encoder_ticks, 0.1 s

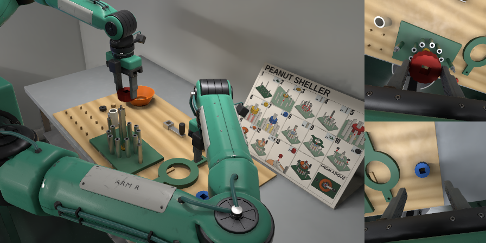R joints 89 73 -85 118 -88 94 -125, 483 -381 150, 0 0 -100, -17 -98 0, 70. L joints 117 14 -107 99 114 -77 79, 523 -23 224, 0 0 -100, 2 -100 0, 57. Torso joints 626. Camera -71 -777 723, 63 55 -54, 66 -75 1
3065,2882,1077,3393,1045,3113,626,70,3376,2209,831,3171,3348,1170,2945,57,626

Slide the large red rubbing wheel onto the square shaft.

3065,2881,1077,3393,1044,3112,626,70,3385,2204,836,3204,3352,1180,2981,51,626
